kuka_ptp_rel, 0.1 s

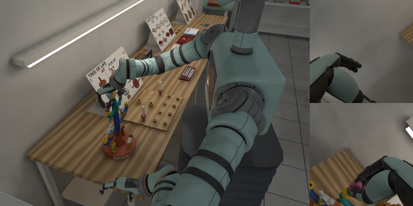R joints 51 25 -46 110 72 -134 119, 461 -59 321, 0 0 -100, 99 -13 0, 7, tips 12 29 104, 17 49 106, 3 49 105. L joints 49 74 -106 135 -3 -89 145, 349 263 206, 42 0 -91, -91 0 -42, 81, tips 13 10 103, 18 -89 104, 3 -90 105. Torso joints 443. Base. Camera 178 705 925, 9 -80 -60, -99 -11 0

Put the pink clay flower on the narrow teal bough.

R: GRIP(6.1)
R: SET_thumb({thumb_x 0.0, thumb_y -4.1, thumb_z 1.0})
R: SET_index({index_x 0.0, index_y 3.1, index_z 1.0})
R: SET_middle({middle_x 0.0, middle_y 2.0, middle_z 0.6})
